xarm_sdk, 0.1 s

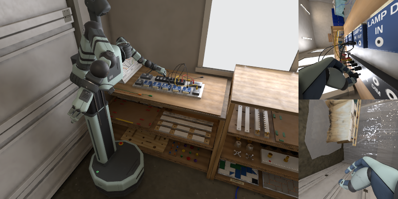R 353 -529 528, -55 -32 -77, 51 -86 0, 11, tips 13 22 104, 13 56 105, 6 37 62, -8 34 55. L 213 621 107, 22 64 -74, -97 19 -12, 2, tips 14 -29 104, 14 -48 106, 6 -38 52, -8 -37 47. Base. Camera 864 -879 996, -39 71 -58, 89 46 -3
right.set_servo_cartesian([353.3, -529.2, 527.7, 179.9, 39.7, 30.3])
right.set_gripper_position(119)
right.move_thumb(12.8, 22.4, 104.4)
right.move_index(12.8, 56.0, 105.2)
right.move_middle(5.7, 36.6, 62.0)
right.move_ring(-8.1, 33.7, 55.4)
left.set_servo_cartesian([213.4, 620.8, 107.0, -171.0, 41.7, -95.2])
left.set_gripper_position(20)
left.move_thumb(13.6, -28.5, 104.3)
left.move_index(14.4, -48.1, 105.6)
left.move_middle(5.7, -37.9, 52.2)
left.move_ring(-8.5, -36.6, 47.0)
base.move(0.0, 0.0, 0.0)

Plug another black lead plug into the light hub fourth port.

right.set_servo_cartesian([353.3, -529.3, 527.7, 180.0, 39.6, 30.4])
right.set_gripper_position(117)
right.move_thumb(12.6, 22.4, 104.4)
right.move_index(12.8, 55.8, 105.2)
right.move_middle(5.7, 36.6, 62.2)
right.move_ring(-8.1, 33.7, 55.5)
left.set_servo_cartesian([213.7, 620.8, 103.3, -171.6, 43.6, -95.6])
left.set_gripper_position(0)
left.move_thumb(15.0, -38.3, 101.6)
left.move_index(15.4, -38.9, 102.4)
left.move_middle(5.7, -37.5, 53.0)
left.move_ring(-8.5, -35.8, 46.5)
base.move(0.1, -0.1, 0.0)
